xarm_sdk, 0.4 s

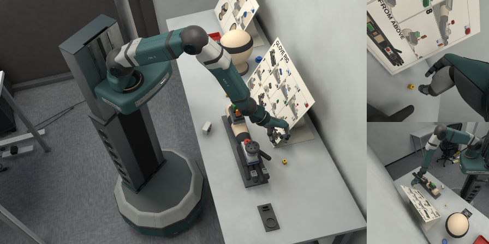R 649 237 105, 34 -23 -91, 65 76 4, 16, tips 15 25 124, 15 68 125, 6 44 74. Base. Camera 1012 -603 1383, -47 42 -78, 77 62 -13
arm.set_servo_cartesian([648.9, 236.5, 105.0, 177.2, 24.0, 138.5])
arm.set_gripper_position(144)
arm.move_thumb(14.9, 24.8, 124.2)
arm.move_index(15.1, 68.5, 125.5)
arm.move_middle(5.9, 43.8, 74.4)
base.move(0.0, 0.0, 0.0)

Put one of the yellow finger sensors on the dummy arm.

arm.set_servo_cartesian([685.7, 220.1, 58.6, 179.9, 27.3, 141.6])
arm.move_thumb(15.0, 24.4, 124.6)
arm.move_index(15.4, 68.8, 125.5)
arm.move_middle(5.7, 44.0, 74.7)
